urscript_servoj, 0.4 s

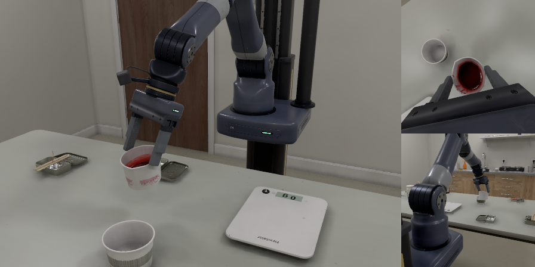R joints -1 50 60 -15 50 26, 704 -34 153, 35 -19 -92, -32 -94 8, 77. Torso joints 430. Camera 1274 379 453, -84 -41 -35, -43 90 -1
servoj([-0.0158, 0.8716, 1.0521, -0.2629, 0.8678, 0.4602])
rq_move(76)
set_torso([0.430])

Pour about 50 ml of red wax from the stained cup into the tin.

servoj([0.0284, 0.7336, 1.2849, -0.3009, 0.8861, 0.5031])
rq_move(85)
